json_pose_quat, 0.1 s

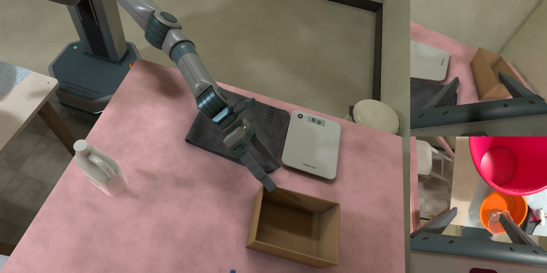R 672 74 236, 0 0 -100, 0 -100 0, 128. L 619 1069 85, 40 84 -37, 79 -11 60, 118. Camera 964 944 795, -48 -11 -87, -32 95 6
{"right": {"position": [0.672, 0.074, 0.236], "rotation": [0.001, 1.000, 0.000, 0.002], "gripper": 0.128}, "left": {"position": [0.619, 1.069, 0.085], "rotation": [0.121, -0.505, -0.655, -0.549], "gripper": 0.118}}

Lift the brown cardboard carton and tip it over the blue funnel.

{"right": {"rotation": [0.001, 1.000, 0.000, 0.001]}, "left": {"position": [0.619, 1.069, 0.078], "rotation": [0.121, -0.504, -0.653, -0.552]}}
